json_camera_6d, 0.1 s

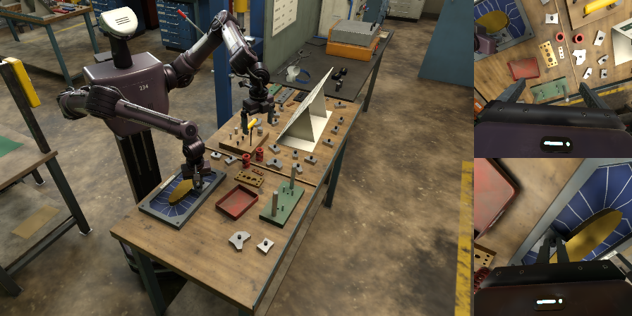R -161 115 1313, -1 71 70, -97 16 -18, 12. L 79 -124 1219, 2 77 63, 82 -37 44, 110. Base. Camera 1826, -2 -77 -63
{"right": {"position": [-0.161, 0.115, 1.313], "rotation": [0.239, 0.686, -0.688, -0.971, 0.162, -0.176], "gripper": 0.012}, "left": {"position": [0.079, -0.124, 1.219], "rotation": [-0.573, -0.513, 0.640, 0.820, -0.373, 0.435], "gripper": 0.110}, "base": [0.000, 0.000, 0.000]}

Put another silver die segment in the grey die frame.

{"right": {"position": [-0.160, 0.116, 1.314], "rotation": [0.238, 0.688, -0.686, -0.971, 0.160, -0.176], "gripper": 0.000}, "left": {"position": [0.079, -0.125, 1.219], "rotation": [-0.573, -0.513, 0.639, 0.819, -0.373, 0.435], "gripper": 0.110}, "base": [0.000, 0.000, 0.000]}
